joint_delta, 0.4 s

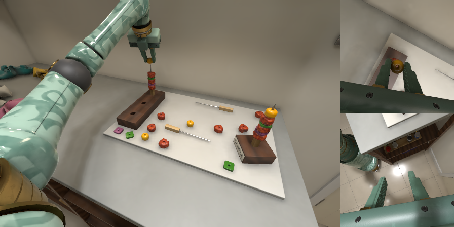R joints 123 53 -81 72 -113 138 -117, 545 -325 248, -4 42 -91, 100 8 0, 44. L joints 104 53 -52 66 104 -130 -102, 634 514 221, 37 21 -90, 50 -87 1, 25. Torso joints 217. Base. Head 38 37. Camera 189 54 405, 63 50 -60, 62 -79 0

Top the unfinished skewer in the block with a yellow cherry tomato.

L449521505539477550492498 B500500500 E500500
